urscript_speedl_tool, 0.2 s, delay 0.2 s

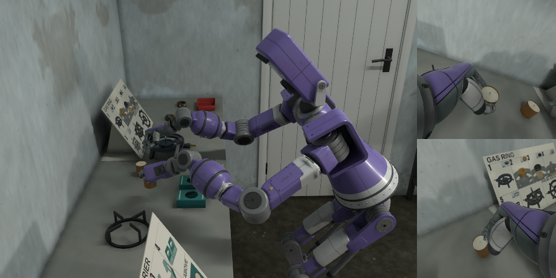R -299 834 1573, -46 74 -49, -73 0 68, 0, tips 21 44 80, 18 47 124, 6 44 75, -10 40 66. L -250 821 1349, -33 65 68, 90 1 43, 27, tips 15 -16 124, 15 -73 125, 6 -44 63, -10 -42 56. Base. Camera 946, -1 45 89, 100 3 0

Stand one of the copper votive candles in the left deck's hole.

speedl(in_tool([0.000, 0.000, 0.000, 0.00, 0.00, 0.00]), a=5) # right
rq_move(255) # right
set_thumb([0.000, 0.000, 0.000]) # right
set_index([0.000, 0.000, 0.000]) # right
set_middle([0.000, 0.000, 0.000]) # right
set_ring([0.000, 0.000, 0.000]) # right
speedl(in_tool([-0.060, 0.214, -0.069, -0.49, -0.01, 0.41]), a=5) # left
rq_move(222) # left
set_thumb([0.000, 0.000, 0.000]) # left
set_index([0.000, 0.000, 0.000]) # left
set_middle([0.000, -0.005, 0.000]) # left
set_ring([0.000, -0.005, 0.000]) # left
set_base([0.000, 0.000, 0.00])
